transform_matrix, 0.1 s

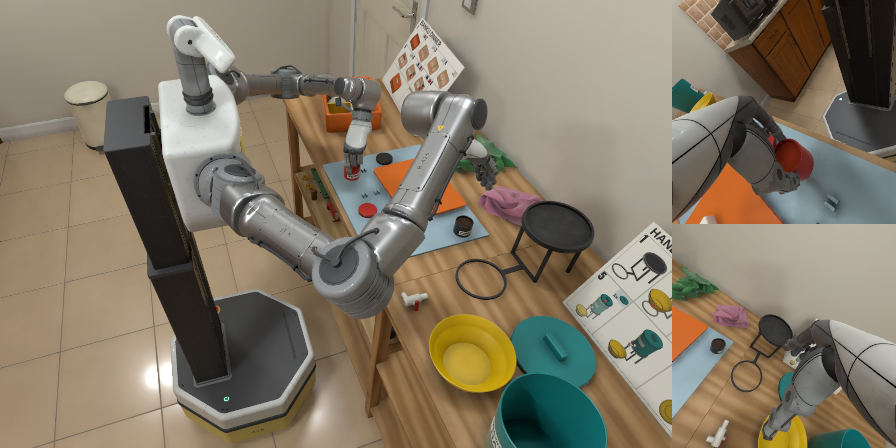R 554 -331 1241, 0 0 -100, 100 0 0, 104, tips 9 -10 133, 25 112 135, 7 113 135, -11 113 131. L 471 132 946, 1 0 -100, 50 86 1, 31, tips 13 -16 134, 16 -79 135, 7 -47 70, -11 -45 61. Base. Camera 83 -1002 1919, 20 66 -72, 96 -28 0
right matrix: 0.000 1.000 -0.002 0.554 1.000 0.000 -0.001 -0.331 -0.001 -0.002 -1.000 1.241; gripper: 0.104; thumb: 0.009 -0.010 0.133; index: 0.025 0.112 0.135; middle: 0.007 0.113 0.135; ring: -0.011 0.113 0.131
left matrix: -0.865 0.502 0.008 0.471 0.502 0.865 0.005 0.132 -0.004 0.008 -1.000 0.946; gripper: 0.031; thumb: 0.013 -0.016 0.134; index: 0.016 -0.079 0.135; middle: 0.007 -0.047 0.070; ring: -0.011 -0.045 0.061
base: 0.000 0.000 0.000

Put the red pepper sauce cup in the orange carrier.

right matrix: 0.000 1.000 -0.001 0.553 1.000 0.000 -0.001 -0.332 -0.001 -0.001 -1.000 1.241
left matrix: -0.898 0.441 0.006 0.475 0.441 0.898 0.006 0.150 -0.003 0.008 -1.000 0.987; gripper: 0.016; thumb: 0.013 -0.028 0.132; index: 0.017 -0.068 0.133; middle: 0.007 -0.048 0.068; ring: -0.011 -0.046 0.060
